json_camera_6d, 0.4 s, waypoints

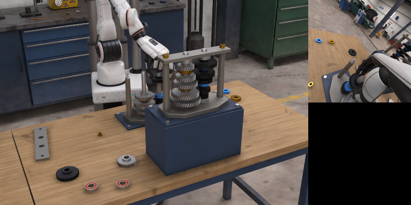R 22 -121 1861, 2 90 43, 87 19 -45, 54, tips 22 26 177, 34 102 178, 8 102 178, -14 61 79, -31 59 72. Base. Camera 1676, -2 -90 -43
{"arm": {"position": [0.022, -0.121, 1.861], "rotation": [0.492, -0.381, 0.783, 0.870, 0.190, -0.454], "gripper": 0.054, "thumb": [0.022, 0.026, 0.177], "index": [0.034, 0.102, 0.178], "middle": [0.008, 0.102, 0.178], "ring": [-0.014, 0.061, 0.079], "little": [-0.031, 0.059, 0.072]}, "base": [0.000, 0.000, 0.000]}

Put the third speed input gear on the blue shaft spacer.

{"arm": {"position": [0.023, -0.111, 1.865], "rotation": [0.492, -0.380, 0.783, 0.870, 0.190, -0.455], "gripper": 0.040, "thumb": [0.024, 0.054, 0.171], "index": [0.032, 0.087, 0.175], "middle": [0.008, 0.087, 0.173], "ring": [-0.015, 0.061, 0.079], "little": [-0.030, 0.059, 0.073]}, "base": [0.000, 0.000, 0.000]}
